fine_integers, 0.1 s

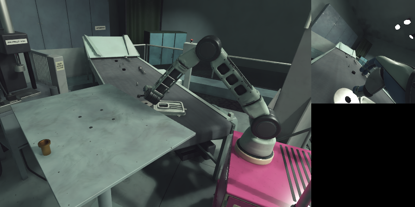R 995 -192 766, 46 -47 -75, 31 -71 63, 40, tips 13 13 105, 20 65 106, 5 66 106, -9 34 56, -18 33 50. Camera 461 895 1304, 34 -83 -45, -91 -41 6
99487,-19183,76571,24016,6088,4725,3975,1282,1323,10467,2010,6524,10574,549,6591,10567,-856,3383,5585,-1810,3299,5046

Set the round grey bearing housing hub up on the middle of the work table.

97916,-19072,73852,23085,6696,3349,3967,1294,1373,10464,2007,6530,10572,544,6574,10576,-857,3385,5598,-1791,3300,5056
